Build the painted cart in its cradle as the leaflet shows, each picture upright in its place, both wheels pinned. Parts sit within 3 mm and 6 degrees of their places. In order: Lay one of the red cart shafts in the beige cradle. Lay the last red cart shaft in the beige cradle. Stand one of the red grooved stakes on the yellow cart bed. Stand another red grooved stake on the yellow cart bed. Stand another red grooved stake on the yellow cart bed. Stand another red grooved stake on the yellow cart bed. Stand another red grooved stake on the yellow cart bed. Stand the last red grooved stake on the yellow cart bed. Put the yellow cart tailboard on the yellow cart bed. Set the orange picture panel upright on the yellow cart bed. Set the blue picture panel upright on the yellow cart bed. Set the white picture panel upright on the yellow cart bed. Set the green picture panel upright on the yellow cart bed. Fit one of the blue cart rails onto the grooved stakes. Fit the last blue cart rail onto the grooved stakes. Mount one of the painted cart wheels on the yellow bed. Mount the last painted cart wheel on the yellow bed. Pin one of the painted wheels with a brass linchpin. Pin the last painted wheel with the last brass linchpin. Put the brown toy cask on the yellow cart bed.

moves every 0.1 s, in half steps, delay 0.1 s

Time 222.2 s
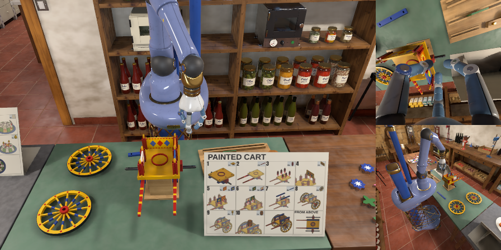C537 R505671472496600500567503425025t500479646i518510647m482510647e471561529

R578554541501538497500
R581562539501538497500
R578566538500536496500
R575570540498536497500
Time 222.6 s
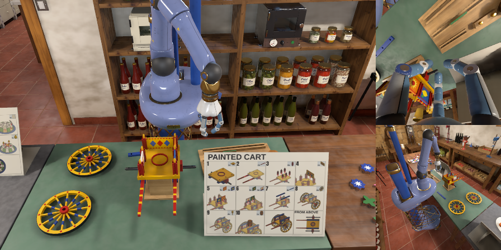C537 R522684480497600501544502410025t500479646i518510647m482510647e479565520

R569572539499534498500
R568574537501534497500
R562576534500532496500
R552576531498528497500
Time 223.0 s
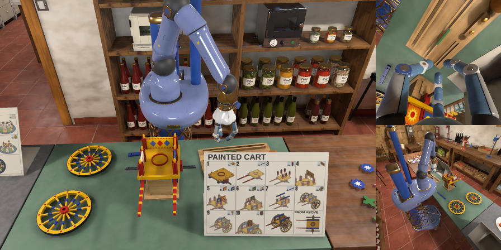C537 R535697487498600502523502403025t500479646i518510647m482510647e494573512

R534568521499518498500
R516558511499510498500
R504534502
hold
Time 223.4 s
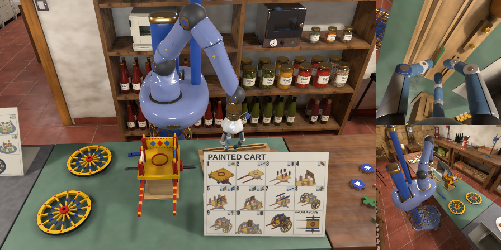C537 R541711491499600502511502401025t500479646i518510647m482510647e504579509

hold
hold
R499516498
R499530498500498500500
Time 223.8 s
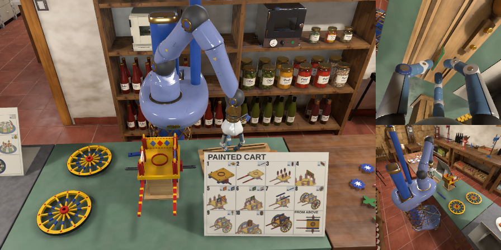C537 R542712491499600501511501401025t500479646i518510647m482510647e505580508

R502530499
R500524500
R500518500
R502514499
